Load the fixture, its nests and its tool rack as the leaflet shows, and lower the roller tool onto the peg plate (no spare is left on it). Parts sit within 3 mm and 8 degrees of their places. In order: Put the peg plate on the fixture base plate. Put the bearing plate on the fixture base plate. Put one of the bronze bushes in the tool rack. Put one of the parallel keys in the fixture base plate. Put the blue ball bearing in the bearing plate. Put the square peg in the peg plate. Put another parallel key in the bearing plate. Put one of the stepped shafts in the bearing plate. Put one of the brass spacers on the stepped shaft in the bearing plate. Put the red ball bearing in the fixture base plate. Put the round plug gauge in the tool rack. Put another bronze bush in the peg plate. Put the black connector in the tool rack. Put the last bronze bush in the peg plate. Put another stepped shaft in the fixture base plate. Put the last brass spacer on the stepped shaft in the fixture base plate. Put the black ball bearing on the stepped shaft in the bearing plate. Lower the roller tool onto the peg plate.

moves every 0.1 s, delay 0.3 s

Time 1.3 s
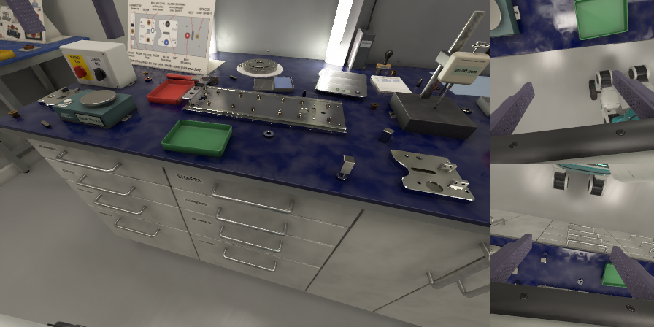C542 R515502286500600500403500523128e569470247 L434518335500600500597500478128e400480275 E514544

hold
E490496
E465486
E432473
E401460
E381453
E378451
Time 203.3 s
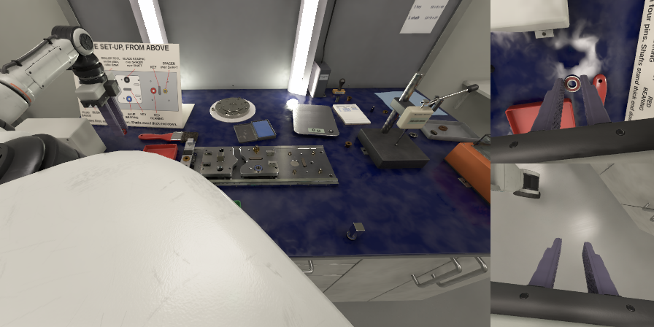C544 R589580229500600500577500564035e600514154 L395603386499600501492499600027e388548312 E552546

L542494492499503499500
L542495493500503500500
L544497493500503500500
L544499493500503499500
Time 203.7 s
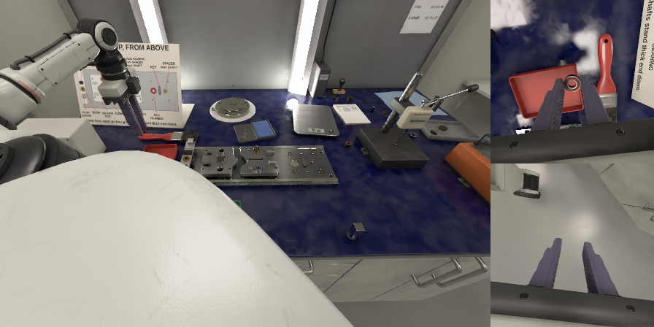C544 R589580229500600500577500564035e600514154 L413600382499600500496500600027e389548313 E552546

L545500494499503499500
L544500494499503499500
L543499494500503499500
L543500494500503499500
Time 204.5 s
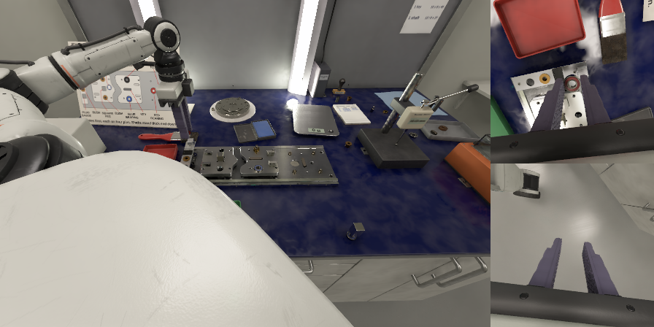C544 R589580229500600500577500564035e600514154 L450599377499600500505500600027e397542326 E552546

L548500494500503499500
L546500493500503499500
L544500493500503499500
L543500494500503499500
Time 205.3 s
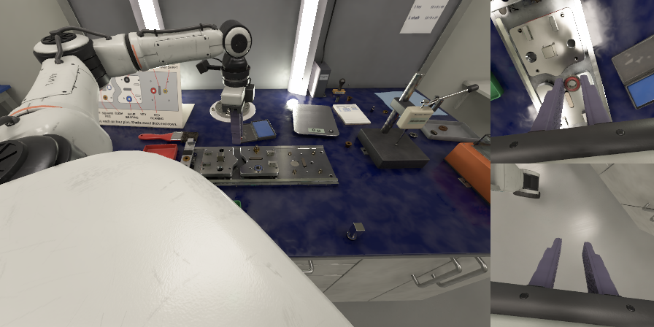C544 R589580229500600500577500564035e600514154 L492599372499600499514501599027e421535344 E552546

L542501493501503500500
L543500495500503500500
L544499496500503499500
L542504495500503499500
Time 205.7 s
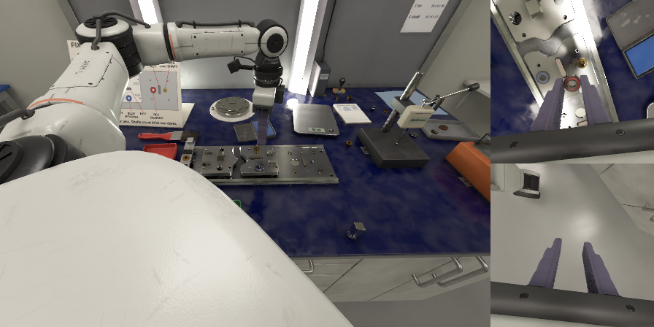C544 R589580229500600500577500564035e600513154 L511599370499600500519500598027e437530349 E552546

L538510494
L527519495501501499500
L515524498501501499500
L507522499
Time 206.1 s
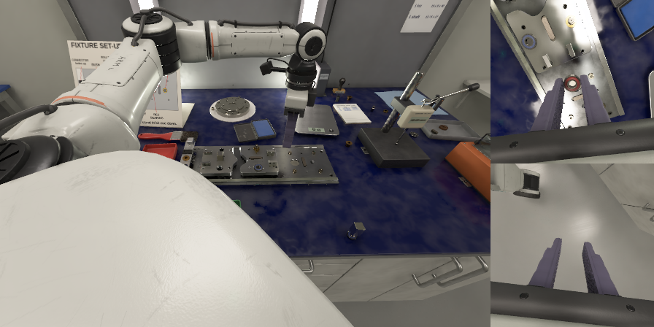C544 R589580229500600500577500564035e600513154 L529600368499600499523501597027e455529352 E552546

L504516499e504503500
L502508499
L500503499
hold
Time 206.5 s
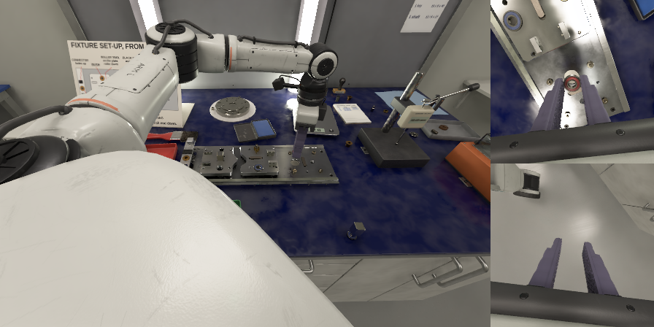C544 R589580229500600500577500564035e600514154 L536609367500600500524500597027e463533351 E552546

hold
hold
L500500500
L500501501
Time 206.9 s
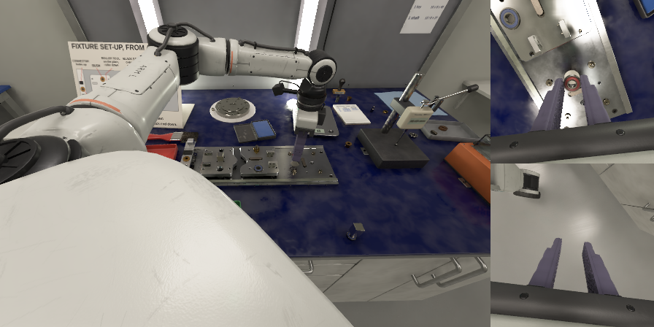C544 R589581229500600500577500564035e600514154 L536612366500600500524500597027e463533352 E552546

L500503501
L500504500
L501505500
L501506500
L500506500
L500506499
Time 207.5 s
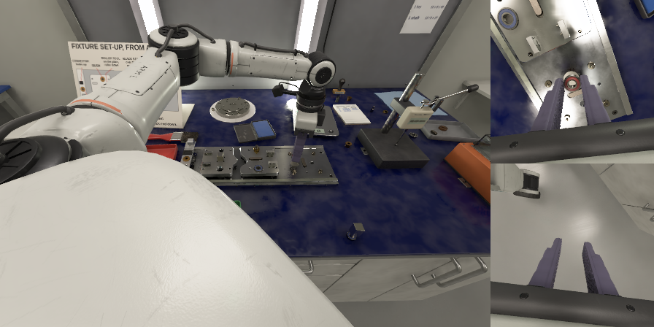C544 R589581229500600500577500564035e600514154 L536613367500600500524500597027e463534352 E552546

L499506499
L500505500
L500503500
L501502500
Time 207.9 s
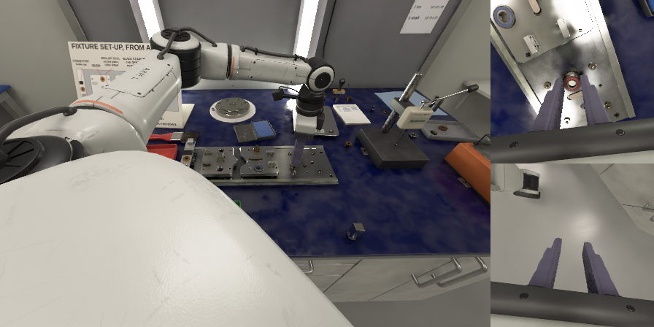C544 R589581229500600500577500564035e600514154 L536616366500600500524500597027e464535352 E552546

hold
hold
hold
hold
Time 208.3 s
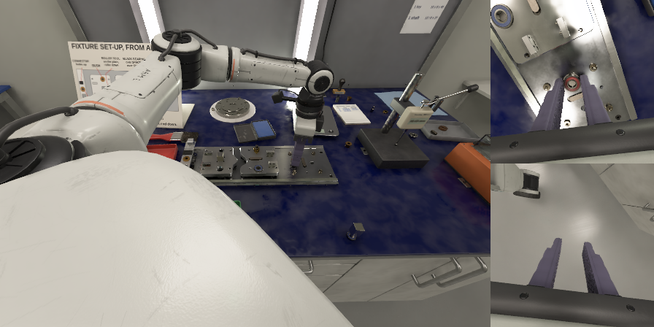C544 R589581229500600500577500564035e600514154 L536617366500600500524500597027e464536352 E552546

hold
L500500500
hold
L500501500
hold
L500501500
L500501500
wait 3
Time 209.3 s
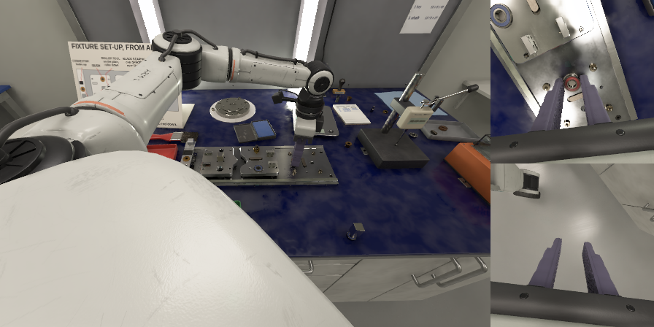C544 R589581229500600500577500564035e600514154 L536617366500600500524500597027e464536352 E552546

L499500499
hold
L499500499
hold
L500500499
hold
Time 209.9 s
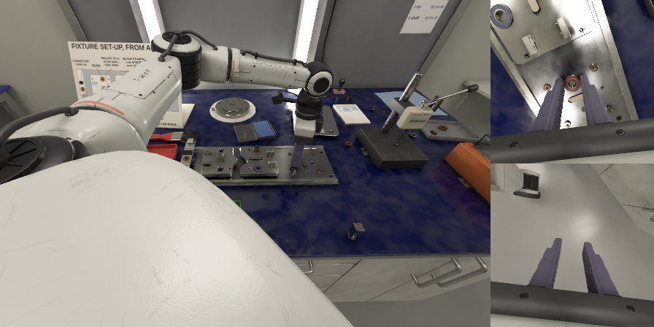C544 R589581229500600500577500564035e600514154 L536618366500600500524500597027e464536352 E552546

hold
hold
hold
L501500501
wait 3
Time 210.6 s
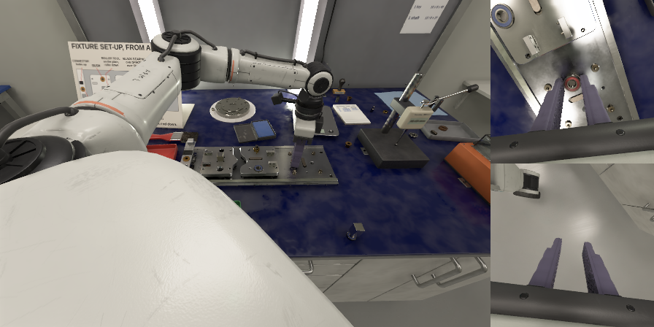C544 R589581229500600500577500564035e600514154 L536618366500600500524500597027e464536352 E552546

L500501500
hold
L500501500
hold
L500501500
L500502500
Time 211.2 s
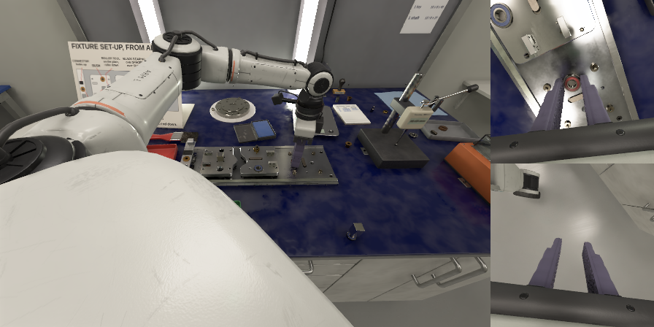C544 R589581229500600500577500564035e600514154 L536618366500600500524500597027e464536352 E552546

hold
L500501500
L499501500
hold
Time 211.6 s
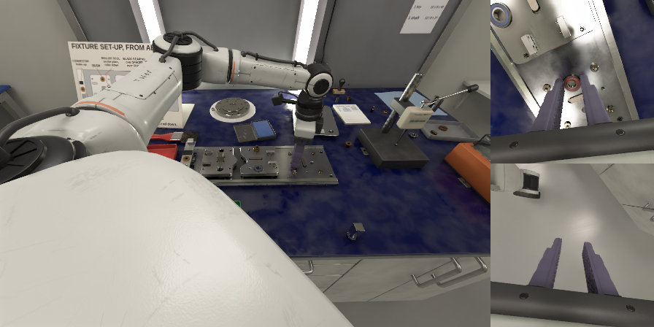C544 R589581229500600500577500564035e600514154 L536619366500600500524500597027e464536352 E552546

hold
hold
hold
L500500500500500500515
L500500500500500500508
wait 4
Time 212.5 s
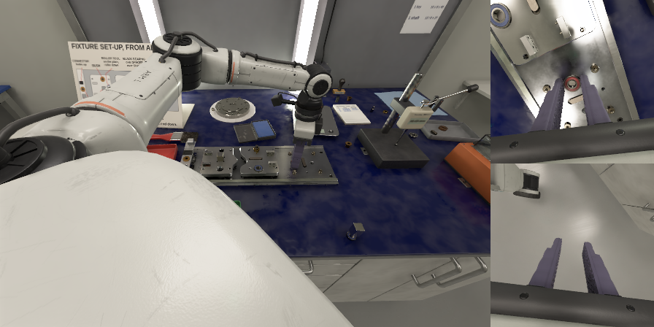C544 R589581229500600500577500564035e600514154 L536619366500600500524500597027e464537352 E552546

hold
hold
hold
hold
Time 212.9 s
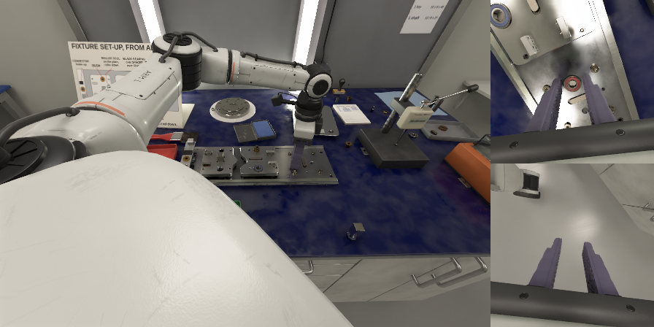C544 R589581229500600500577500564035e600514154 L536619366500600500524500597035e464537352 E552546

L500495500
L499488500
L499480500
L499473500
L499465499e497484499
L498460497500502501500e498482499
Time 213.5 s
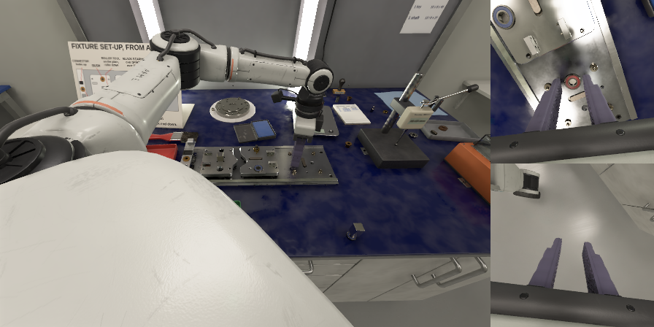C544 R589581229500600500577500564035e600514154 L536615366500600500524500597035e463536352 E552546

L494462488500505501500e493485499
L491468479500508500500e488487499
L487476472500512500500
L484481468499514500500
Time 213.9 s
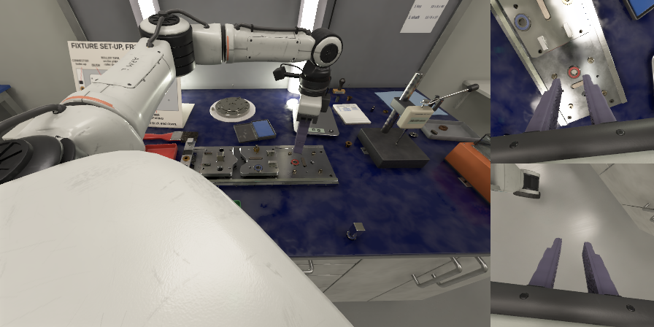C544 R589580229500600500577500564035e600514154 L535599365500600500526500596035e462530351 E552546

L483487465499515501500
L482490464500515501500
L482490463499515500500
L482490463499516500500
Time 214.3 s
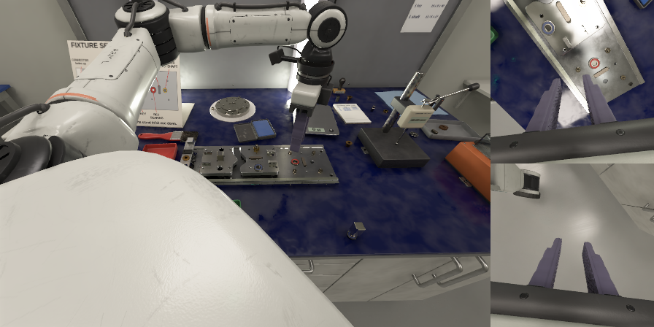C544 R589580229500600500577500564035e600513154 L529589352501600500543499590035e455525351 E552546

L484490464499516501500e492494499
L485491466499515501500e494493499
L485492470499513500500
L486494475499511500500
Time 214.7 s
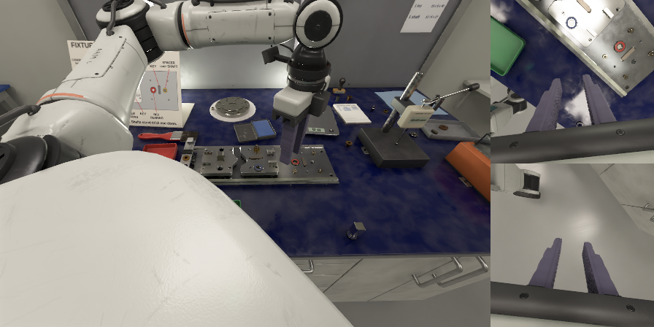C544 R589580229500600500577500564035e600514154 L521584336501600501564499577035e448524351 E552546

L490495481499508501500
L494495487500505501500
L497497493500503500500
hold
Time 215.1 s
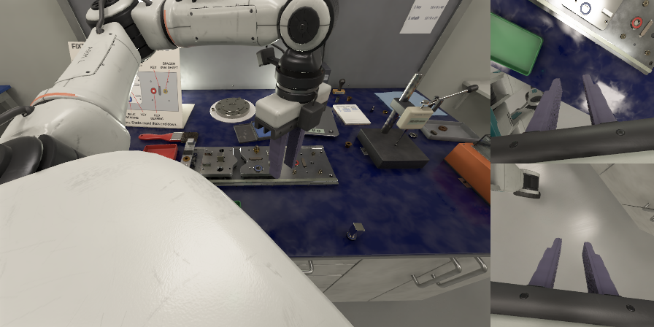C544 R589581229500600500577500564035e600514154 L515582323501600500577499564035e445523350 E552546

hold
hold
hold
hold
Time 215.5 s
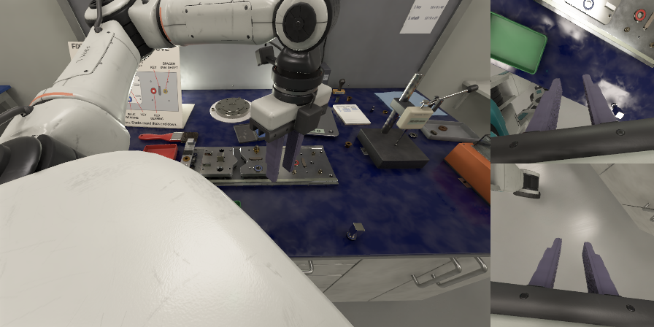C544 R589581229500600500577500564035e600514154 L514581321501600501579499561035e445522350 E552546

B500500497
B500500488
B500500475
L501500499 B500500462
R500500499 B500500451
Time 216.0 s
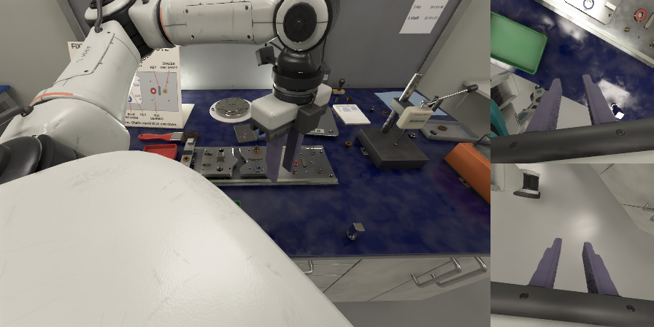C544 R589581229500600500577500564035e600514154 L514581321501600500579499561035e445522350 E552546

R500500499 B500500442
R500500499 B500500434
B500500429
B500500427
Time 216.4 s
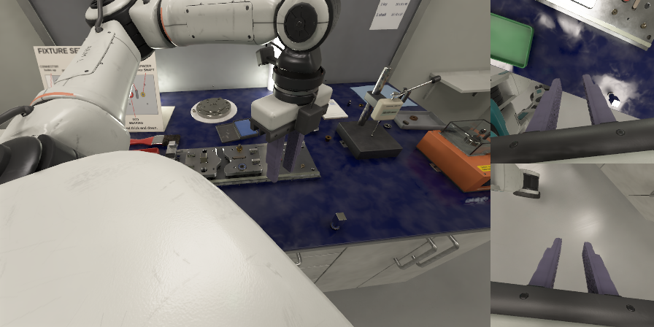C544 R589581228500600500577500564035e600514154 L514581321501600500579499561035e445522350 E552546

B500500427
B500500429
B500500433
B500500440
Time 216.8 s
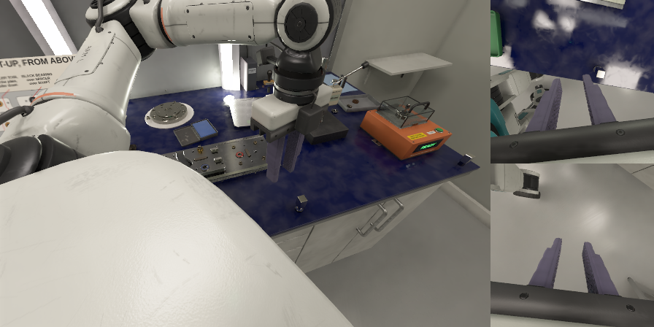C544 R589581228500600500577500564035e600514154 L514581321500600500579500561035e445522350 E552546

B500500450
B500500461
B500500473
R500500501 B500500485
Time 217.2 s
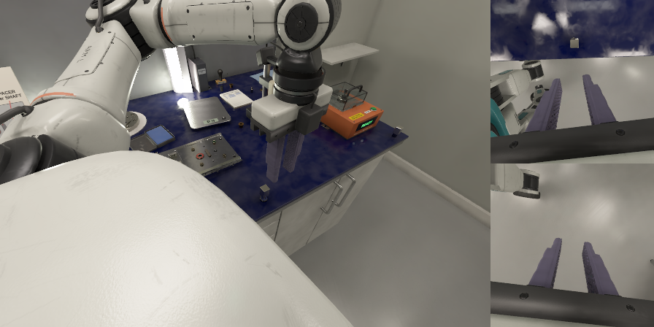C544 R589581228499600500577500564035e600514154 L514581321500600500579500561035e445522350 E552546

L499500500
R500500501
hold
hold
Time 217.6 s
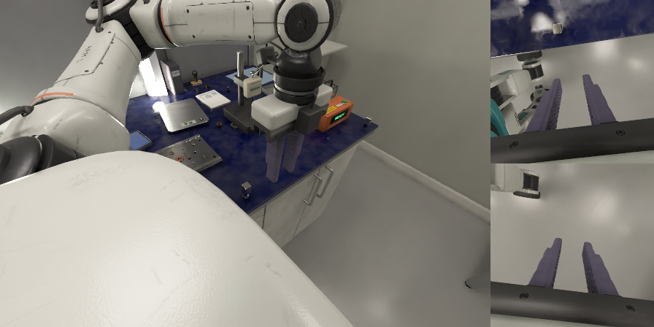C544 R589581228500600500577500564035e600514154 L514581321500600500579500561035e445522350 E552546

R500500500 B501500500
hold
B502500500
hold
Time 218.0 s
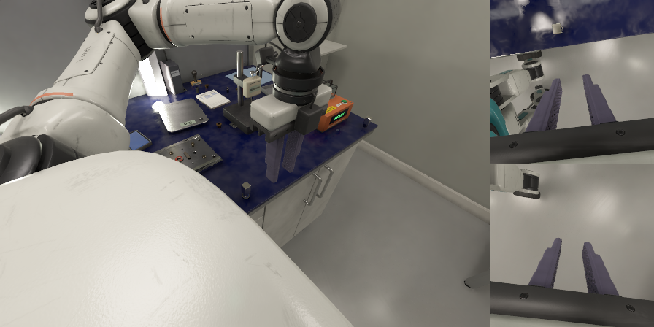C544 R589581229500600500577500564035e600514154 L514581321501600500579499561035e445522350 E552546

B502500500
B502500500
B503500500
B503500500
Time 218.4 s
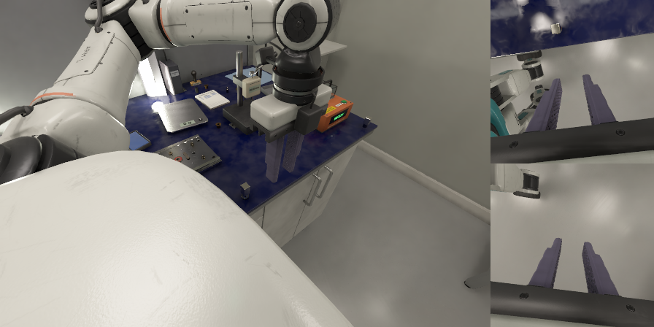C544 R589581229500600500577500564035e600514154 L514581321501600500579499561035e445522350 E552546

B504500500
B504500500
B504500500
B504500500
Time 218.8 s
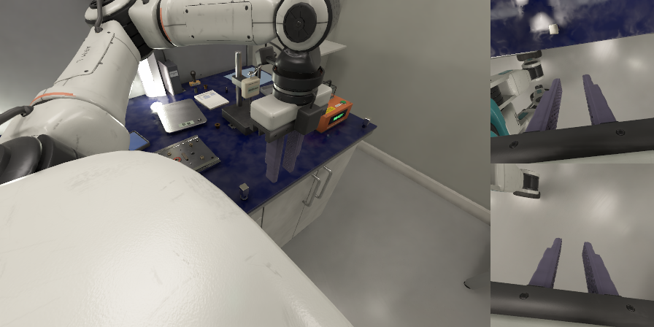C544 R589581229500600500577500564035e600514154 L514581321501600500579499561035e445522350 E552546

B504500500
B504500500
B505500500
B505500499
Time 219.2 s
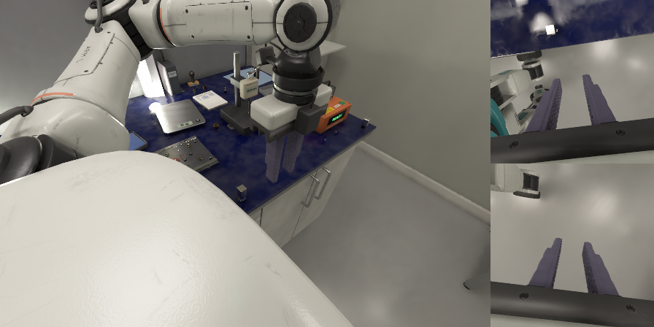C544 R589581229500600500577500564035e600514154 L514581321501600500579499561035e445522350 E552546

B505500499
B505500500
B506501500
B506501500
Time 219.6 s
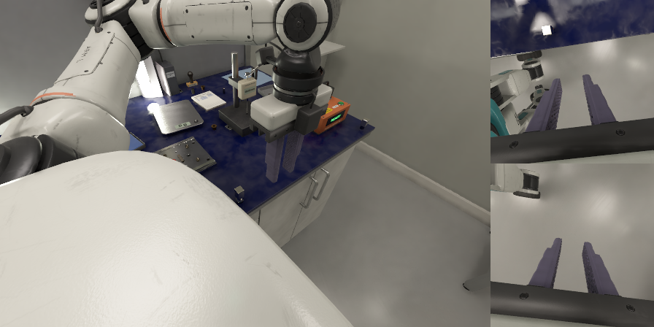C544 R589581229500600500577500564035e600514154 L514581321501600500579499561035e445522350 E552546

B506501499
B492500502
B484501505
hold
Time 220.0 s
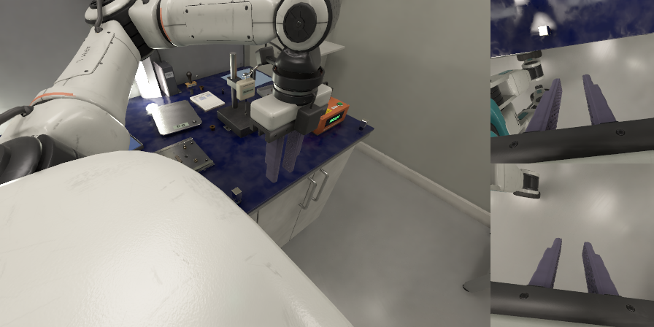C544 R589581229500600500577500564035e600514154 L514581321501600500579499561035e445522350 E552546

hold
hold
hold
hold
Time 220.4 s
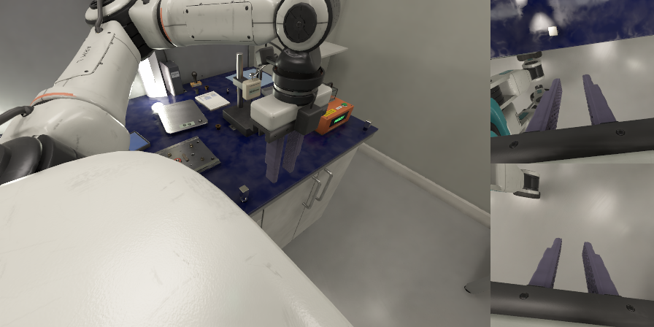C544 R589580229500600500577500564035e602514155 L514580321501600501579499561035e447523351 E552546

hold
hold
hold
hold
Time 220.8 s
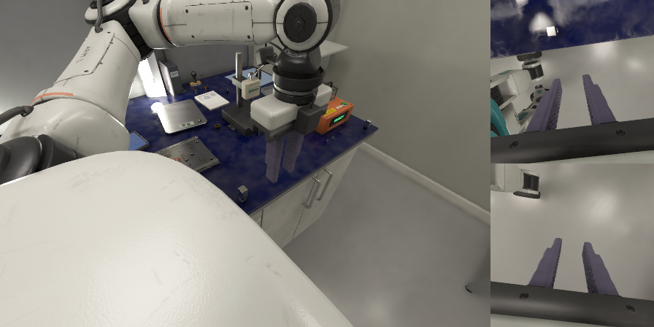C544 R589580229500600500577500564035e601514154 L514581321501600500579499561035e446522350 E552546

hold
hold
hold
hold
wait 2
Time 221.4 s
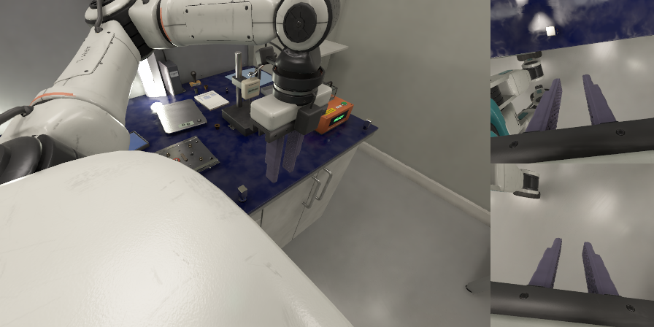C544 R589581229500600500577500564035e600514154 L514581321501600500579499561035e445522350 E552546

hold
B497500500
B495500500
B495500500
B496500500
B502500500 E493500
E475500
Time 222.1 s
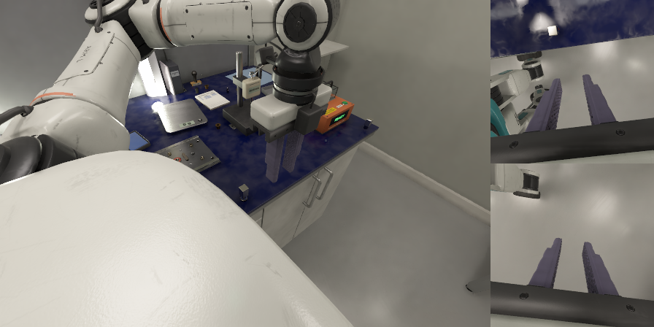C544 R589581229500600500577500564035e601514154 L514581321501600500579499561035e446522350 E552546

E447500
E416500
E388500
E365500
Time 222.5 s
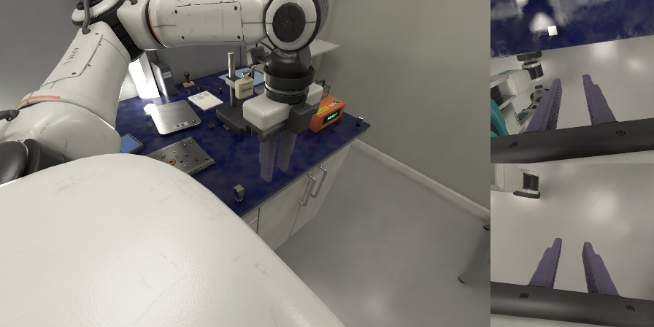C545 R589581234499600500573500569035e604514160 L508581321500600500576499565035e438522346 E548546

E350500
E343500
E346500
E357500
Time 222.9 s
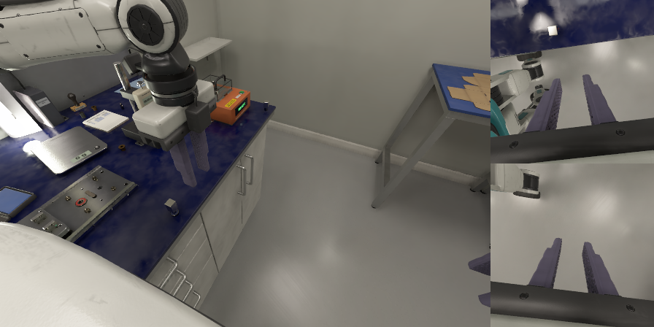C544 R576581277500600500531500595035e625514220 L464581316500600501536499593035e390522305 E520546

E377500
E404500
E437500
hold
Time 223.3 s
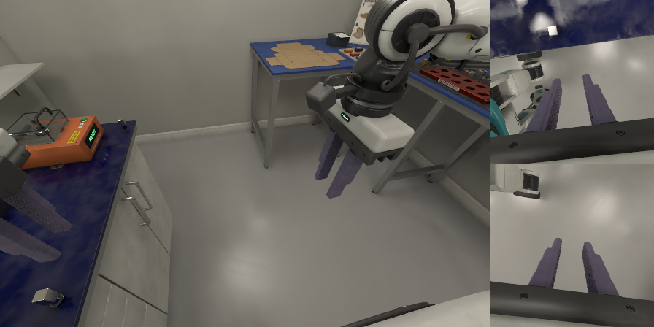C544 R531581316500600500466500594035e605514301 L418581277500600501470499595035e367522223 E482546

hold
hold
hold
hold
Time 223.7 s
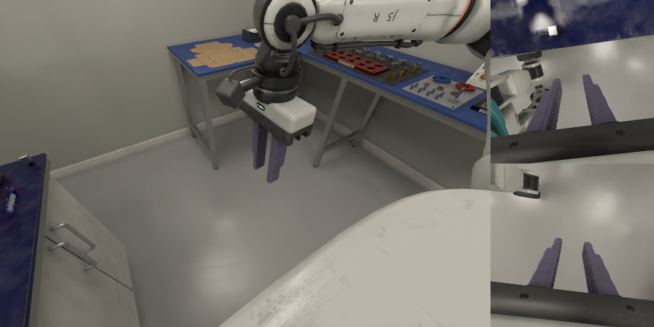C544 R506581322500600500442500581035e581514328 L409581254500600501445499584035e374522188 E466546

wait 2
B500500496
B500500483
B500500466
L501500501 B500500451
R502500500 B500500442
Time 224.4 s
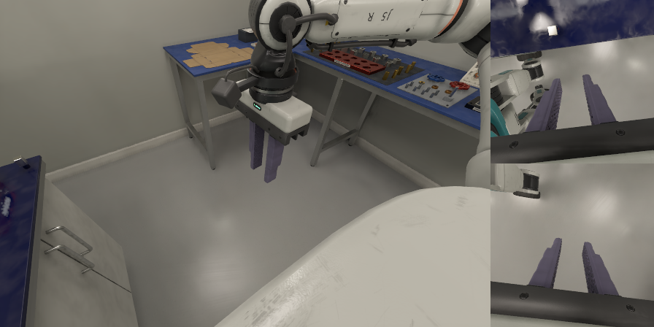C544 R505581322500600500441500581035e581514328 L409581253500600501445499583035e375522187 E466546

B500500437
L500500500 B500500438
R500500500 B500500444
B500500456
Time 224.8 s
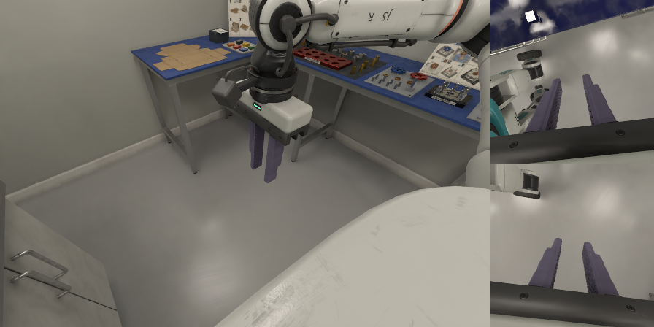C544 R506581322500600500441500581035e581514328 L409581253500600501445499583035e375522187 E466546

R499500500 B500500471
hold
R498500500 L499500499 B505500503
B514500514
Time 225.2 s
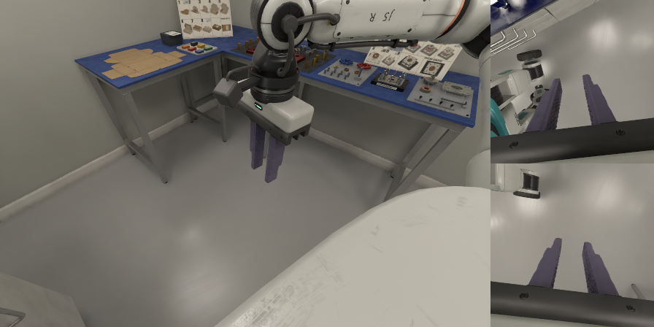C545 R506581322500600500441500581035e581514328 L409581254500600500445500583035e375522187 E466546

B524500524
B533501533
L499501500 B542502540
B549502547
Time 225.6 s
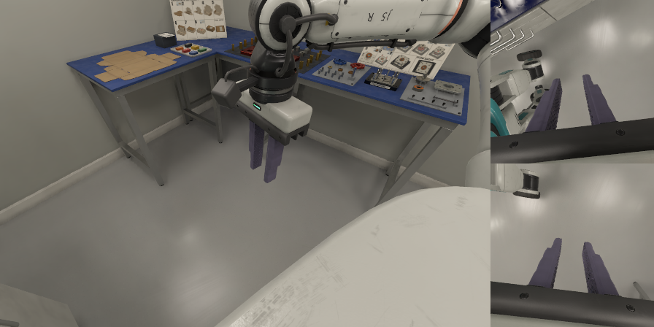C544 R505580322500600500441500581035e580514329 L408581253499600501445499583035e374522187 E466546

B555503554
B560503559
R499500500 B564504562
B566504565
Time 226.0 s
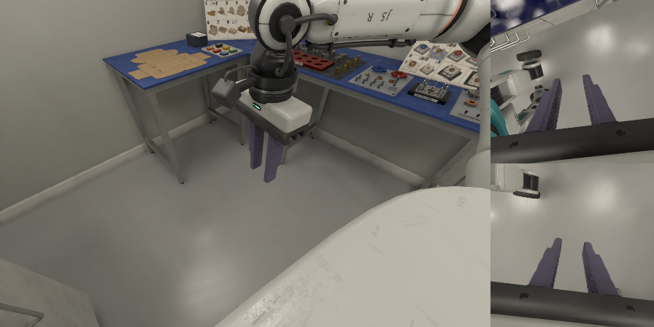C544 R505581322500600500441500581035e580514329 L408581253500600501445499583035e375523187 E466546

R499500500 B567504566
L500500499 B566504565
B564504563
B561504560
